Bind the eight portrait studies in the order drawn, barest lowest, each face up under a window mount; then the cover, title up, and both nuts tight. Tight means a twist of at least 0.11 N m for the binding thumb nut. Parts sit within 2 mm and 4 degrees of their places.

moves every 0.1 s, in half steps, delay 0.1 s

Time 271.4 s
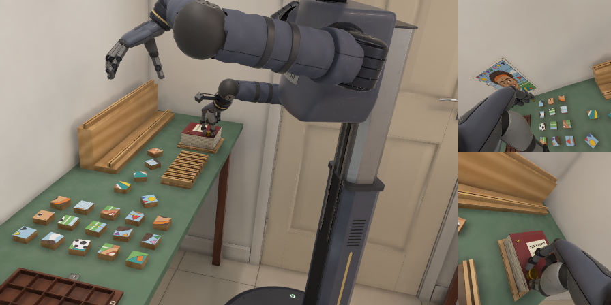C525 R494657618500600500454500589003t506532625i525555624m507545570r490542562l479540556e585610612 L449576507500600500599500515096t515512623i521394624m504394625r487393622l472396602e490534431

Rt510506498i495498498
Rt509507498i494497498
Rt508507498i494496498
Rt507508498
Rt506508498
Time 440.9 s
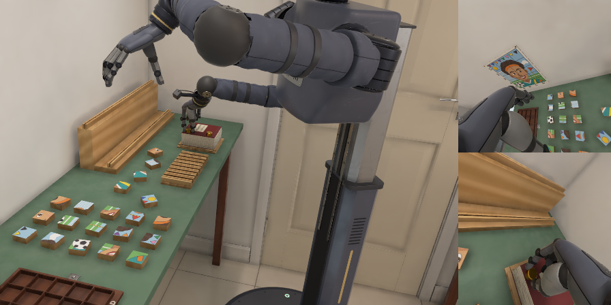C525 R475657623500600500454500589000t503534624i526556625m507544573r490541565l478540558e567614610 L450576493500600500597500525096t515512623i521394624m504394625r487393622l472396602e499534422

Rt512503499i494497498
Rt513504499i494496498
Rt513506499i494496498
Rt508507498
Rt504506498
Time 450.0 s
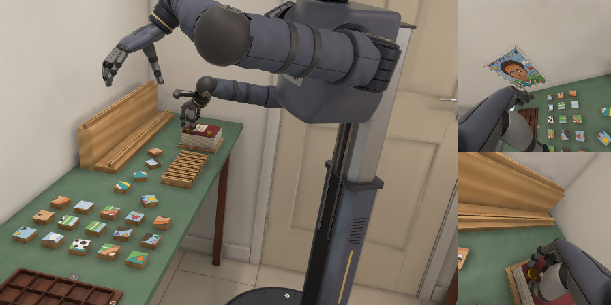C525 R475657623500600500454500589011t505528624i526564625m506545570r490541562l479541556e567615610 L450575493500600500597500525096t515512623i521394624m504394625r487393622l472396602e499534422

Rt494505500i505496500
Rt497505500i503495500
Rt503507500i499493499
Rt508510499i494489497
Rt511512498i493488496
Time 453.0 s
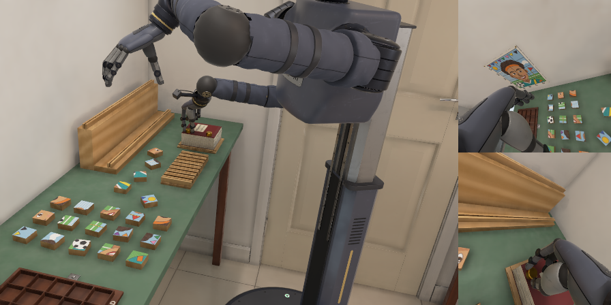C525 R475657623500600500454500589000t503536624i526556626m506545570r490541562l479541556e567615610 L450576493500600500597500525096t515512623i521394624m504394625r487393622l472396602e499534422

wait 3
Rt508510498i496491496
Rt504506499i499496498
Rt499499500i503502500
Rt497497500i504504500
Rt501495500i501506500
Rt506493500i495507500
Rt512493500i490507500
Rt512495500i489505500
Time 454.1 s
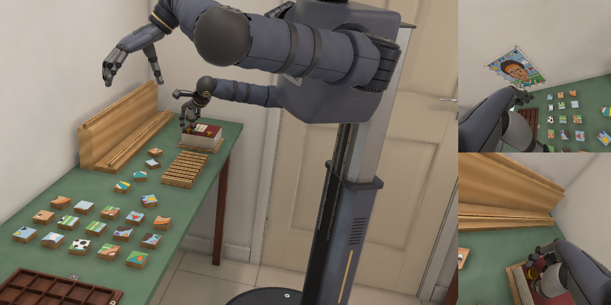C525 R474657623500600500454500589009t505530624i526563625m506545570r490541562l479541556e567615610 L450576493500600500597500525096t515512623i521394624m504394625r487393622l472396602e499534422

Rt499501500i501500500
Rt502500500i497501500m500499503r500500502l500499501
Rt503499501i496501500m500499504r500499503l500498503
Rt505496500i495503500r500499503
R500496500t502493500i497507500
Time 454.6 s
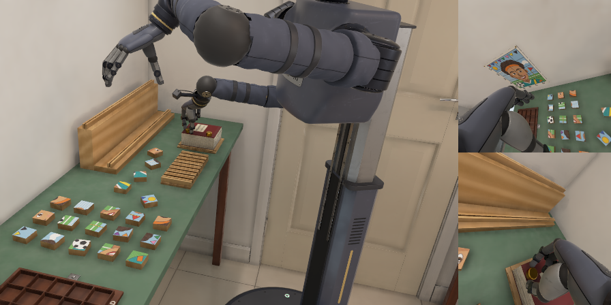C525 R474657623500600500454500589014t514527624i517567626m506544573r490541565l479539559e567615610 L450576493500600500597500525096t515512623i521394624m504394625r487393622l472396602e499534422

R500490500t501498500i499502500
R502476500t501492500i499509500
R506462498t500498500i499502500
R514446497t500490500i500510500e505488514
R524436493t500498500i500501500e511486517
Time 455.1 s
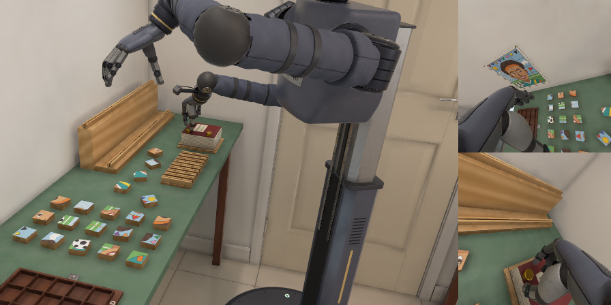C525 R475651623500600500454500589025t515519624i515575626m506544574r490540566l479539559e567613612 L450576493500600500597500525096t515512623i521394624m504394625r487393622l472396602e499534422

R536428492t500491500i500508500e517484513
R543426490t500499500i500501500e522484509
R540434492t500491500i500509500e520486507
R532448494t500485500i500515500e514490507
R518470495t500484500i500516500
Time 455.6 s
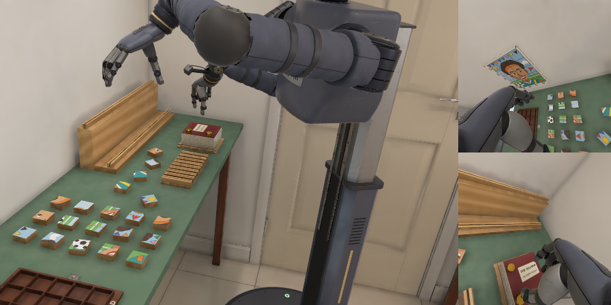C525 R485632621499600500454499589040t515510625i515585626m506544574r490540566l479539559e572610614 L450576493500600500597500525096t515512623i521394624m504394625r487393622l472396602e499534422

R506490498
hold
R500500500
hold
hold
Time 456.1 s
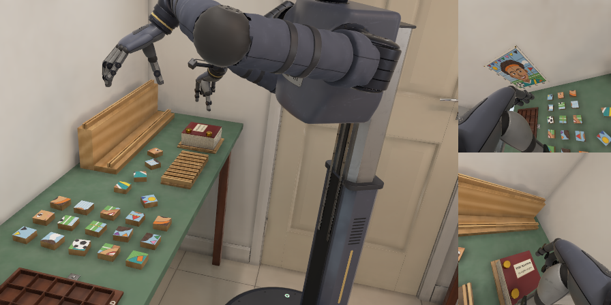C525 R487629620500600500454500589060t515496624i515598626m506544574r490540566l479539559e573609615 L450576493500600500597500525096t515512623i521394624m504394625r487393622l472396602e499534422

hold
hold
hold
hold
hold
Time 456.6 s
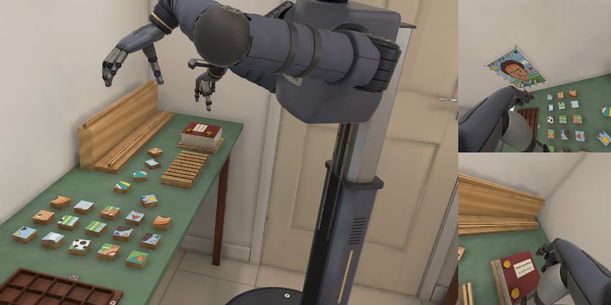C525 R487629620500600500454500589060t515496624i515598626m506544574r490540566l479539559e573609615 L450576493500600500597500525096t515512623i521394624m504394625r487393622l472396602e499534422

done
